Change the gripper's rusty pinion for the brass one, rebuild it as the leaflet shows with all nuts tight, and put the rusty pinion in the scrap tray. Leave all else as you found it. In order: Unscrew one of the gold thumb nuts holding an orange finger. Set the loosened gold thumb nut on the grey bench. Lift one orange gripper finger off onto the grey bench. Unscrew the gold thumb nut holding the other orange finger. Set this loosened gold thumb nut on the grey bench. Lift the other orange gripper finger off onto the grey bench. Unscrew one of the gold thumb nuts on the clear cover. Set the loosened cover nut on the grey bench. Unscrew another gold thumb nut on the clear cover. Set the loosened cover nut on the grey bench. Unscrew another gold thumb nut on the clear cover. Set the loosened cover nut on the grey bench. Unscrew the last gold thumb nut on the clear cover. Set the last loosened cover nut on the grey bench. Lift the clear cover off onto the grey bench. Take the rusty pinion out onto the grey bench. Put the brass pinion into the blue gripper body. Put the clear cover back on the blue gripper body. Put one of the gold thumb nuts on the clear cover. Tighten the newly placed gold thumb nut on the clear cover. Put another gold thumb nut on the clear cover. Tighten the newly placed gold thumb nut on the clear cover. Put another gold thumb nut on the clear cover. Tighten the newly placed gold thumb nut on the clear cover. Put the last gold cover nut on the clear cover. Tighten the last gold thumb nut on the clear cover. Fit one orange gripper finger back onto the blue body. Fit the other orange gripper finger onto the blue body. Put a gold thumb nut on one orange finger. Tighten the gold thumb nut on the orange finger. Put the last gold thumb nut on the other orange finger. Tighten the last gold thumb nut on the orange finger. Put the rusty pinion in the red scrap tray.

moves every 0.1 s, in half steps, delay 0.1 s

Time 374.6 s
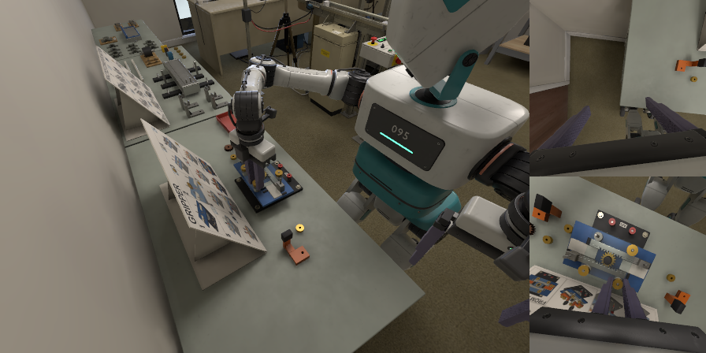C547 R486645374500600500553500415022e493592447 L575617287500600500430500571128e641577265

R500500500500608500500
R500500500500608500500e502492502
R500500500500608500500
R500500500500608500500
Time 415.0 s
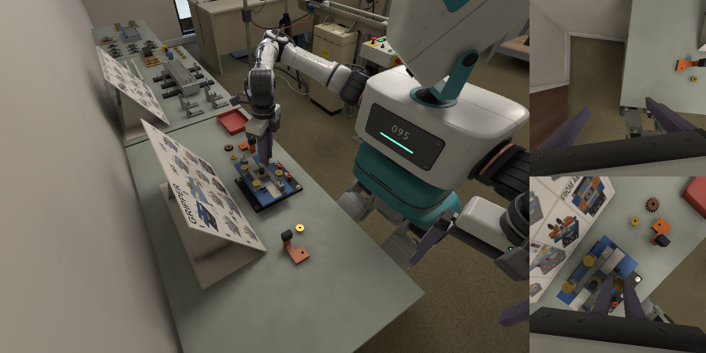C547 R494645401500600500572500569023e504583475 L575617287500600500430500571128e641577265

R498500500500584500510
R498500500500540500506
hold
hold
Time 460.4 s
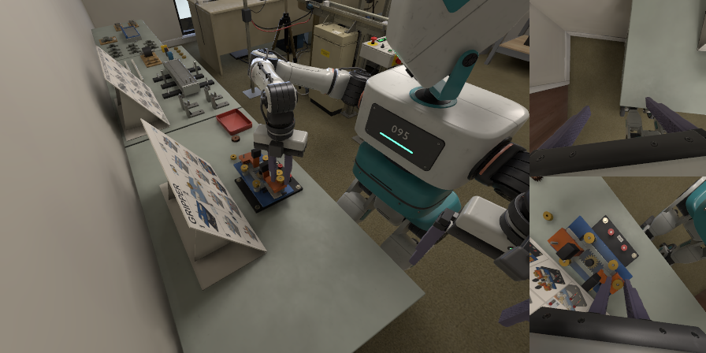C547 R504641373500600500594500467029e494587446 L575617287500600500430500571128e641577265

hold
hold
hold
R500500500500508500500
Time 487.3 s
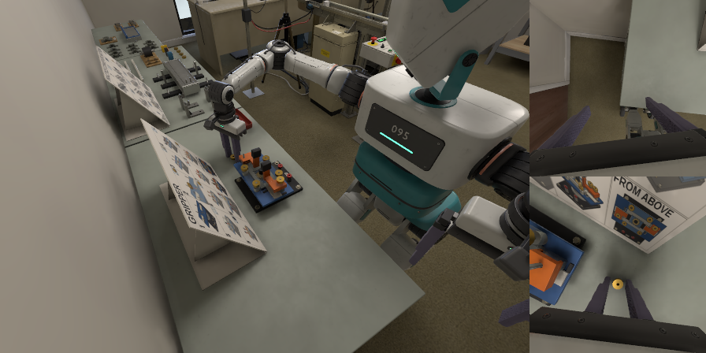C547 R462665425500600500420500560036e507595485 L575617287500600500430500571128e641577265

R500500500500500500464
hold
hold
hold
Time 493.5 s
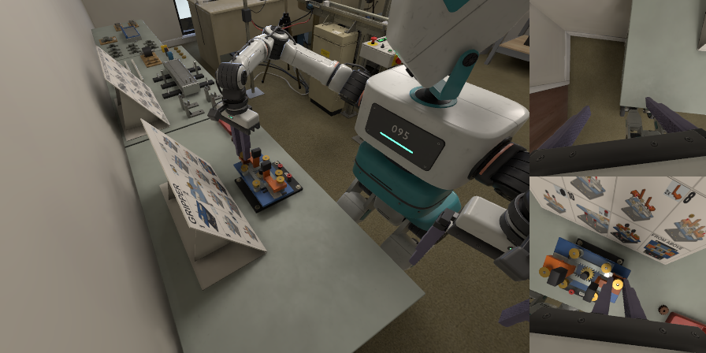C547 R475641401500600500443500582022e503579471 L575617287500600500430500571128e641577265

R500500500500608500500
R500500500500608500500
R500500500500608500500e506486498
R500500500500608500500
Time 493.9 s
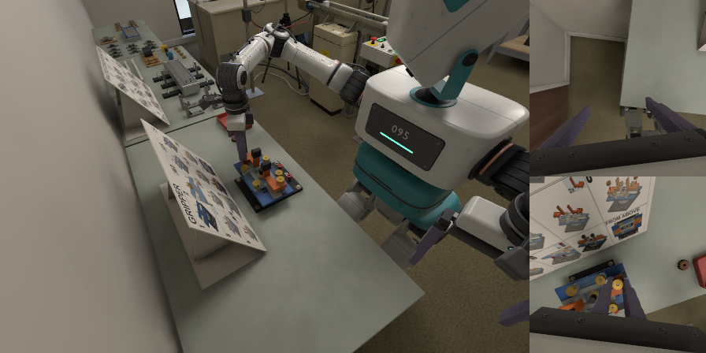C547 R475641401500600500521500598022e504576471 L575617287500600500430500571128e641577265

R500500500500606500500
R500500500500606500500e506484498
R500500500500608500500
R500500500500602500510
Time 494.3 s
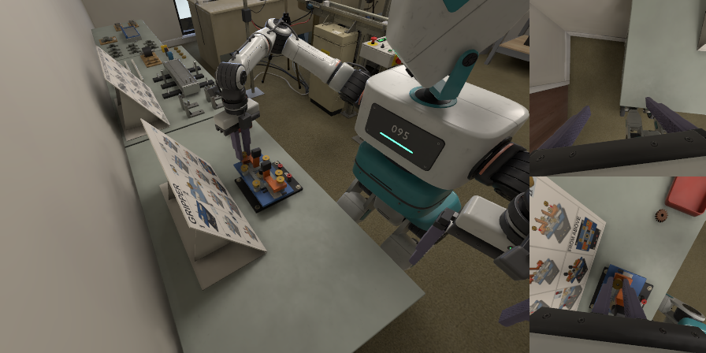C547 R475641401500600500585500552022e505573470 L575617287500600500430500571128e641577265

R500500500500564500506
hold
hold
R500500500500492500500
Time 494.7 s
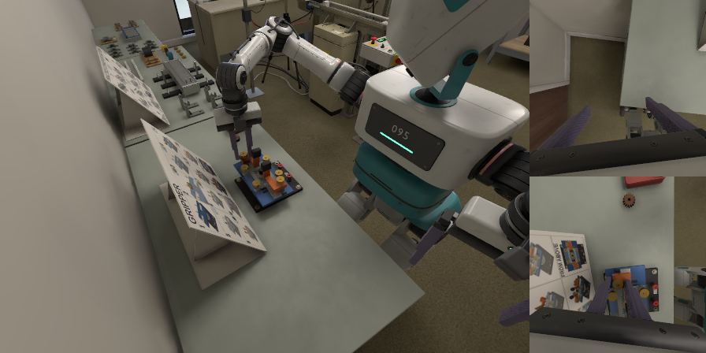C547 R475641401500600500597500526032e506573470 L575617287500600500430500571128e641577265

R500500500500452500500e500500500
R500500500500410500500
R500500500500390500500
R500502500500386500500e494514502
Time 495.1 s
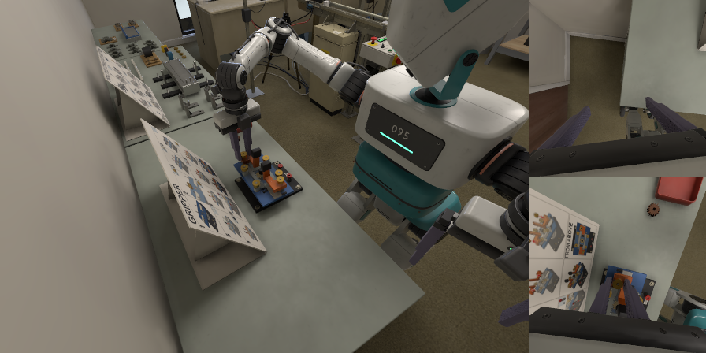C547 R476641401500600500567500574028e505575471 L575617287500600500430500571128e641577265

R500500500500386500500
R500500500500386500500
R500500500500386500500e496510500
R500500500500386500500
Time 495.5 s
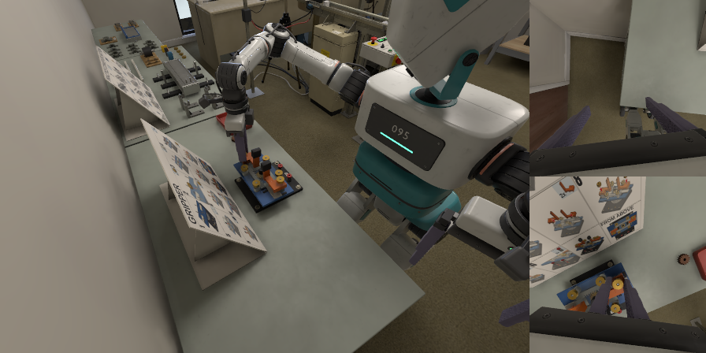C547 R475641401500600500487500599028e504578471 L575617287500600500430500571128e641577265

R500500500500386500500
R500500502500386500500e496508500
R500500502500386500500
R500500500500386500500
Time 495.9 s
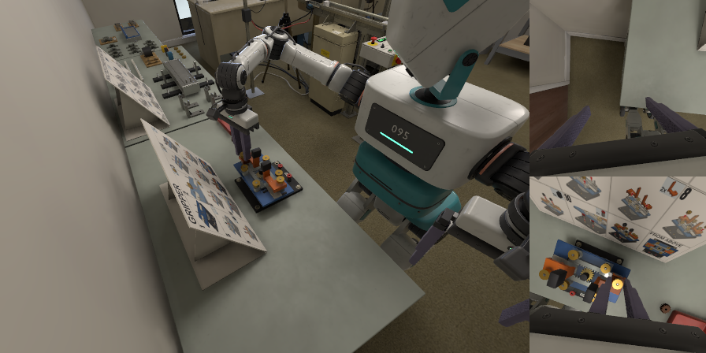C547 R476641402500600500416500555028e503580471 L575617287500600500430500571128e641577265

R500500498500388500500e498506498
R500500500500388500500
R500498500500386502500
R500500500500386500500e496508500
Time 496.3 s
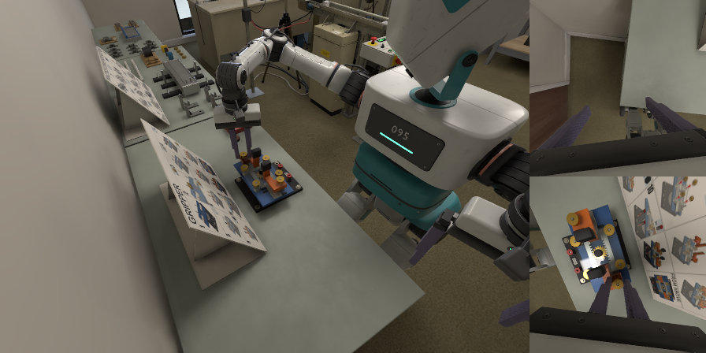C547 R476641402500600500404500472028e502582471 L575617287500600500430500571128e641578265

R500502500500386500500
R500500500500386500500
R500500500500386500500e498506500
R498500500500386500500
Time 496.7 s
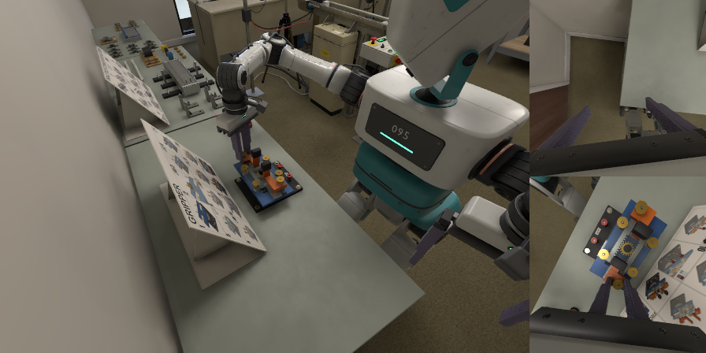C547 R476641402500600500459500409028e501584471 L575617287500600500430500571128e641577265

R500500500500386500500
R500500500500386500500e500506502
R500500500500386500500
R500500500500394500500
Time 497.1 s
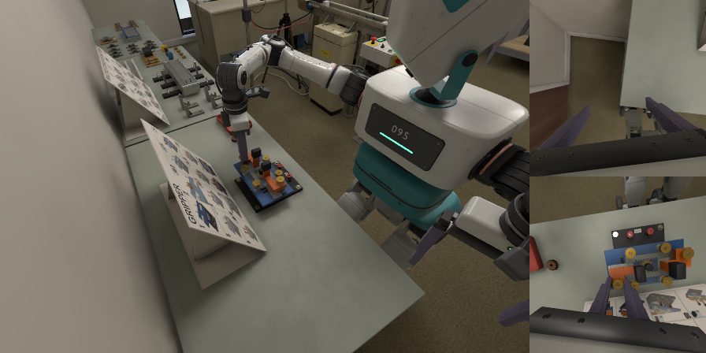C547 R475641401500600501552501414028e501586471 L575617287500600500430500571128e641578265

R500500500500434500500
hold
hold
hold
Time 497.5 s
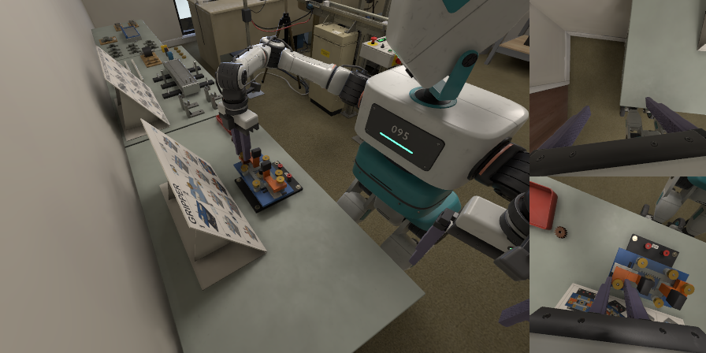C547 R475641402500600500567500426028e501587471 L575617287500600500430500571128e641578265

R500500500500500500472
hold
hold
hold
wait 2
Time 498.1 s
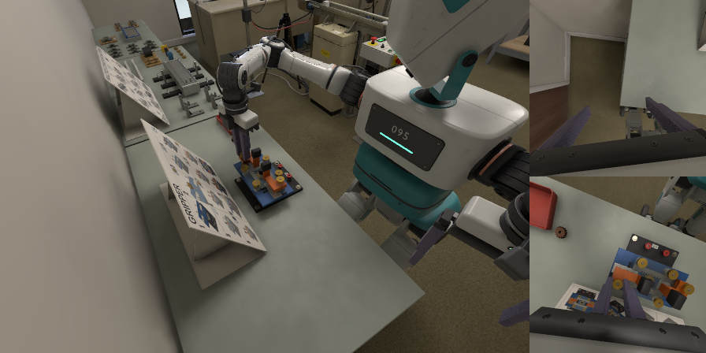C547 R476641401500600500567500426022e501587471 L575617287500600500430500571128e641578265

R500502500500524500500e502494502
R500502500500568500500
R500502500500598500500e504490502
R500502500500606500500
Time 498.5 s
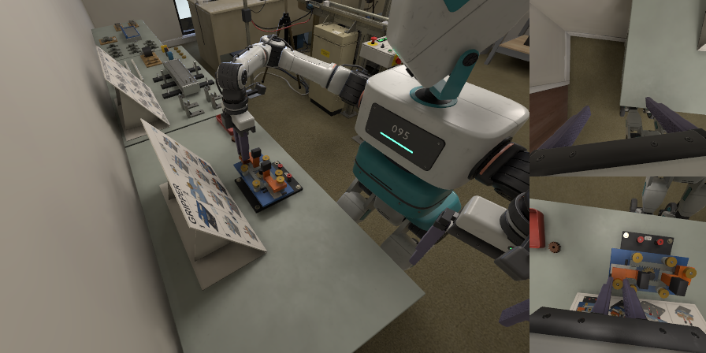C547 R476641401500600500529500404022e501585471 L575617287500600500430500571128e641577265

R500502500500608500500
R500502500500608500500e504490502
R500502500500608500500
R500502500500608500500
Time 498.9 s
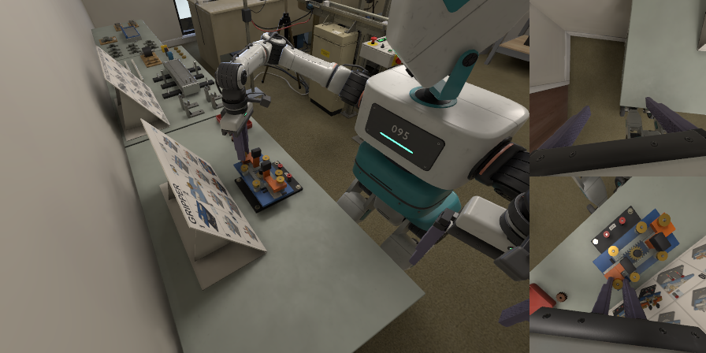C547 R476641401500600500450500413022e502583471 L575617287500600500430500571128e641577265

R500502500500608500500e502494500
R500502500500608500500
R500502500500608500500e504490500
R500502500500608500500
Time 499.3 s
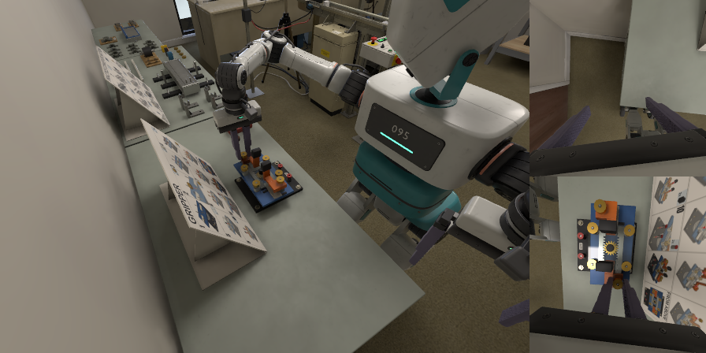C547 R476641401500600500403500477022e502582471 L575617287500600500430500571128e641577265

R500502500502608500500
R500502500502608500500e504486498
R500502500500608500500
R500502500500608502500
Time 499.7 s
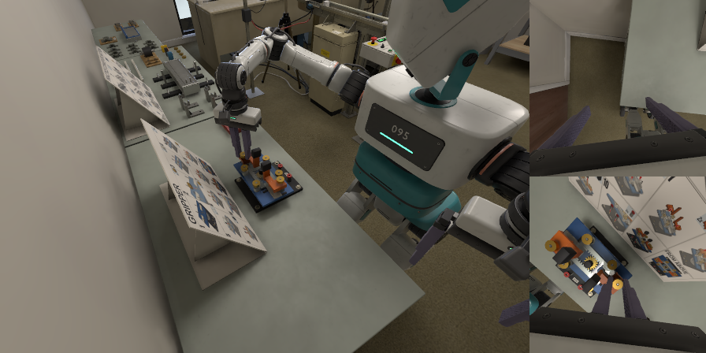C547 R476641401500600500423500564022e503580471 L575617287500600500430500571128e641577265

R500502500500608500500e504490498
R500502500500608500500
R500502500502608500500
R500502500500608500500e504486498
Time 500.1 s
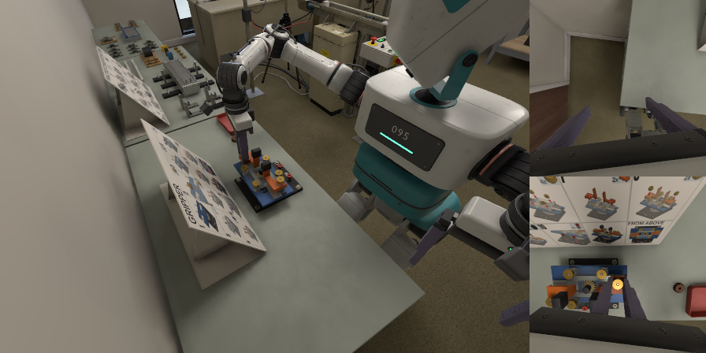C547 R475641401500600500484500599022e504578471 L575617287500600500430500571128e641578265

R500502500500608500500
R500500500500608500500
R500500500500608500500e506488498
R500500500500608500500
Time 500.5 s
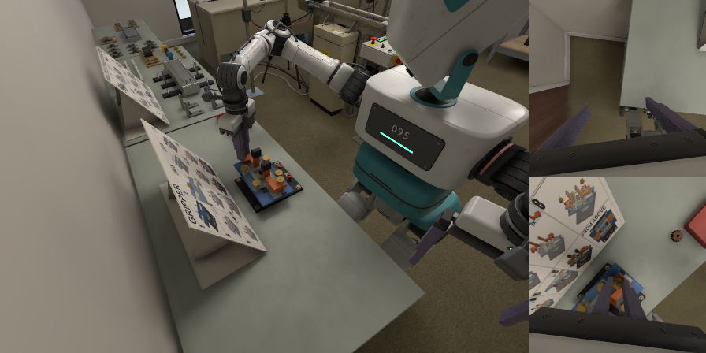C547 R476641401500600500561500579022e505575471 L575617287500600500430500571128e641577265

R500502500500608500500
R500502500500608500500e506484498
R500502500500584500510
R500500500500540500506
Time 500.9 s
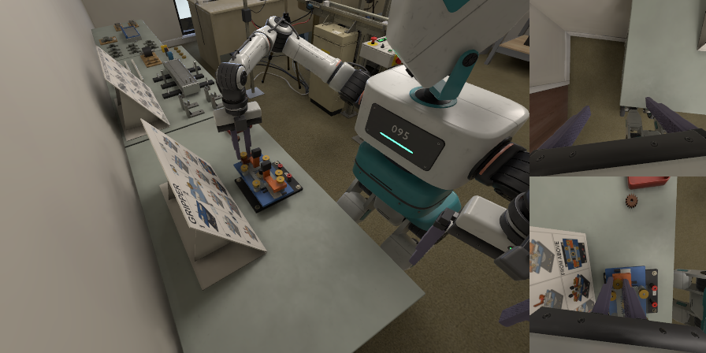C547 R476641402500600500599500516022e506572470 L575617287500600500430500571128e641577265

hold
hold
hold
hold
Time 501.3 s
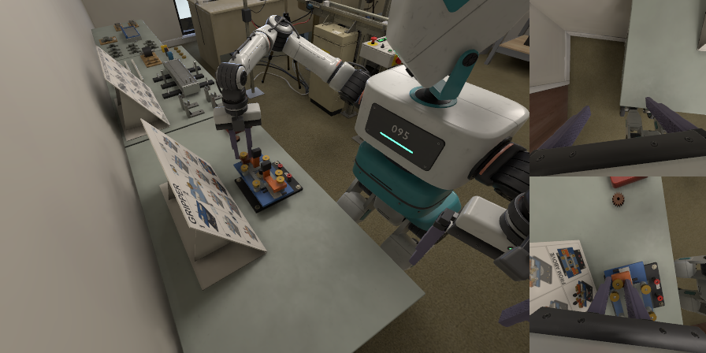C547 R476641401500600500599500512028e506572470 L575617287500600500430500571128e641577265

R500502500500474500500
R500500500500426500500
R500500500500394500500e496512502
R498500500500384500500
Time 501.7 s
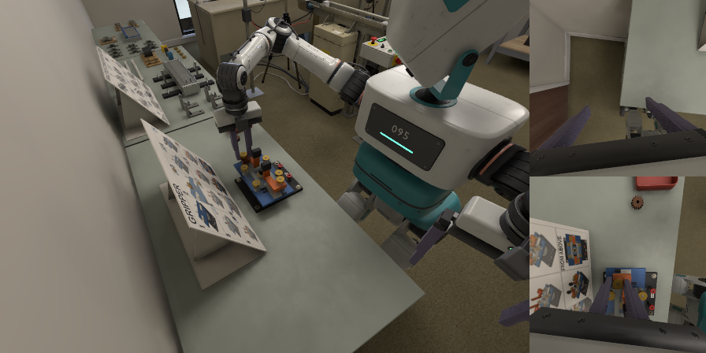C547 R476641401500600500583500556028e505574470 L575617287500600500430500571128e641577265

R500500500500382500500e496510502
R500500500500382500500
R500500500500382500500
R500500500500384500500e494512500
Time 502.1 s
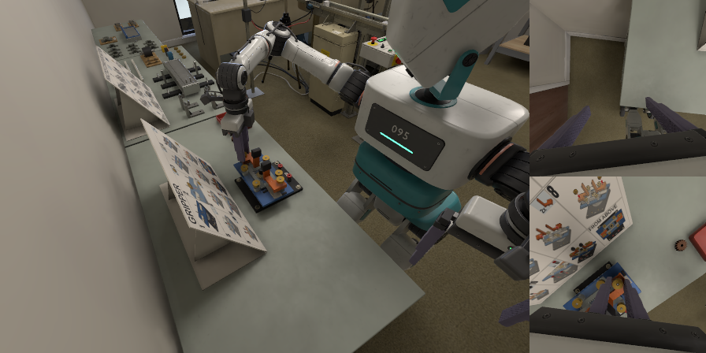C547 R475641401500600500508500600028e504577471 L575617287500600500430500571128e641577265

R500500500500384500500
R500500500500382500500e496508500
R500502500502382500500
R500500500502384500500
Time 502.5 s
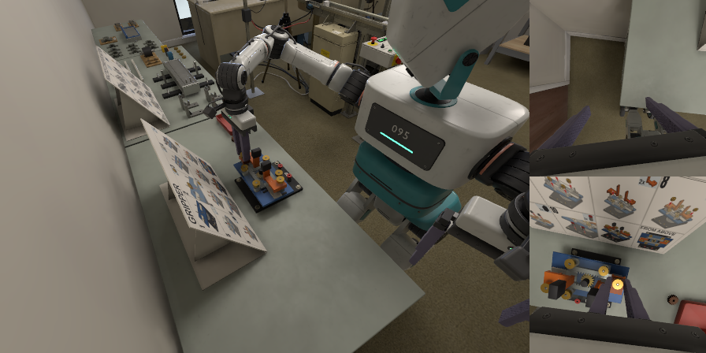C547 R475641401500600500428500569028e503579471 L575617287500600500430500571128e641577265

R500500502500384500500e498510502
R500500500500382500500
R500500500500382500500
R500500500500382500500e496508498
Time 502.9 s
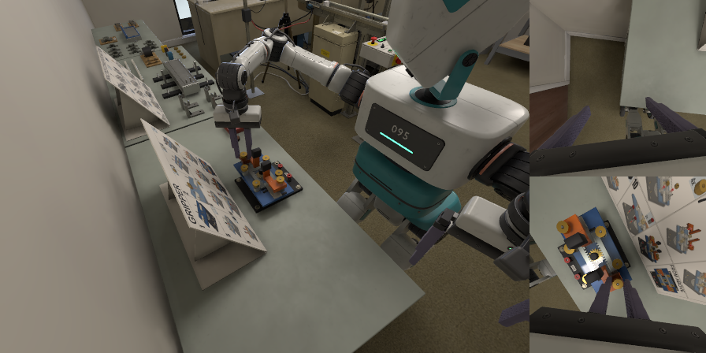C547 R476641402500600500401500487028e502582471 L575617287500600500430500571128e641577265

R500500500500384500500
R500500500500384500500e498506500
R500500500500382500500
R500500500500382500500
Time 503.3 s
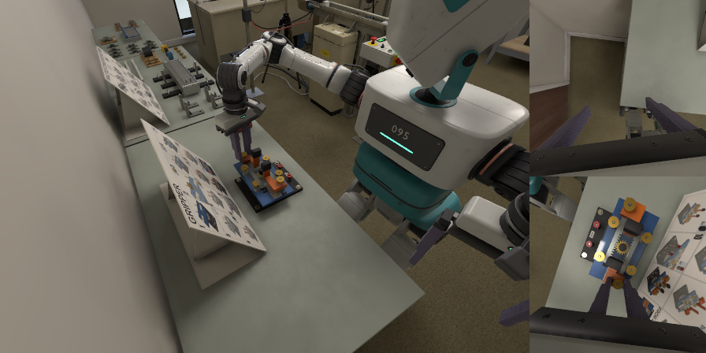C547 R476641402500600500447500415028e502584471 L575617287500600500430500571128e641577265

R500500500500384500500e498506500
R500500500500384500500
R500500500500382500500
R500502500500382500500e498506500
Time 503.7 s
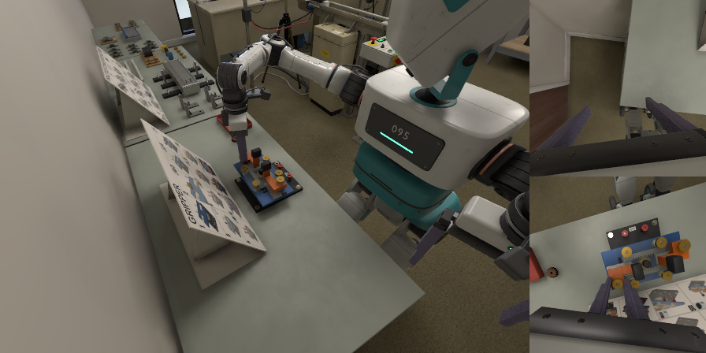C547 R476641402500600500533500406028e501586471 L575617287500600500430500571128e641577265

R500500500500410500500
R500498500500456500500
hold
hold
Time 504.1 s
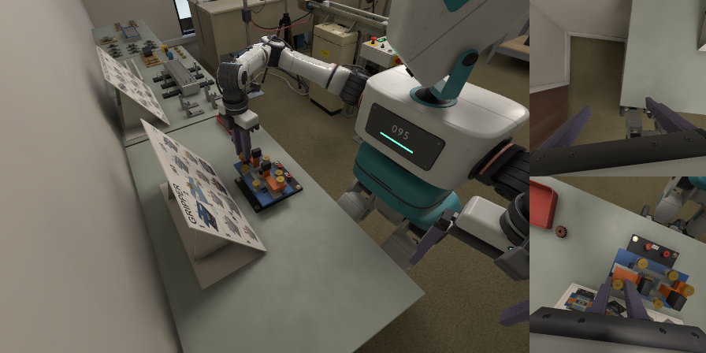C547 R476641402500600500568500427028e501586471 L575617287500600500430500571128e641577265

R500500500500502500472
hold
hold
hold
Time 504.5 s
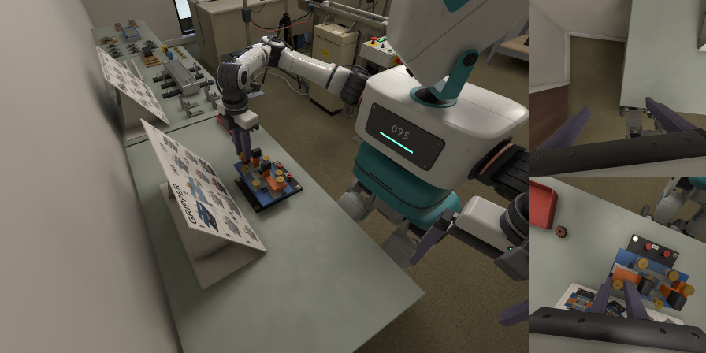C547 R476641402500600500568500427023e501586471 L575617287500600500430500571128e641577265

hold
hold
R500500500500508500500
R500500500500546500500
R500500500500586500500e502494500
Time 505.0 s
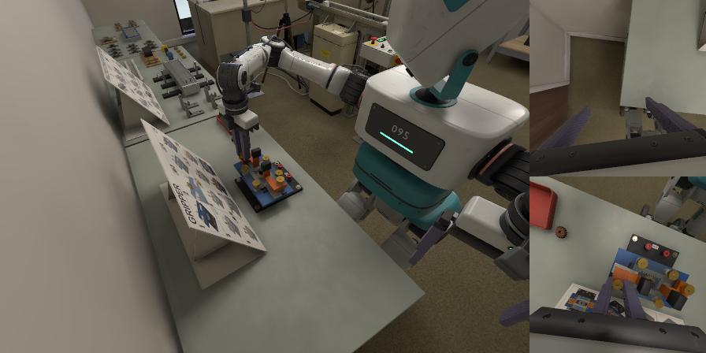C547 R476641402500600500563500422023e501586471 L575617287500600500430500571128e641577265

R500500500500604500500
R500500500500606500500e504488500
R500500500500608500500
R500500500500608500500
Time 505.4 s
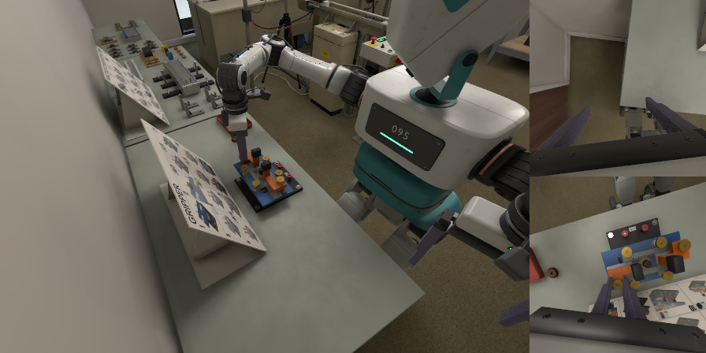C547 R476641402500600500490500400023e501584471 L575617287500600500430500571128e641577265

R500500500500608500500e502492500
R500500500500608500500
R500500500500608502500
R500500500500608500500e504490500
